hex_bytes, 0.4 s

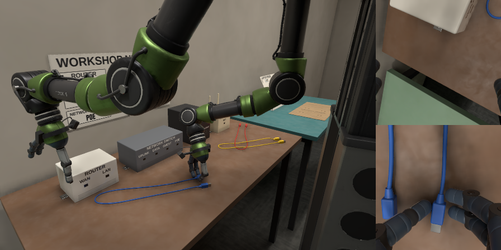R 42 496 762, -1 100 7, -46 -7 89, 17, tips 0 -17 144, 12 16 146, -12 18 146. L -399 339 575, -30 94 15, 84 34 -42, 126, tips 0 75 145, 12 -74 147, -12 -74 147. Base. Camera 514, 0 35 94, 100 0 0

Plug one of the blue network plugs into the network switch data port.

7F57B076E6CD7D18F3DA88008077FE8008027F88007F4801800800800800800800000800800800800800800800800800800800800
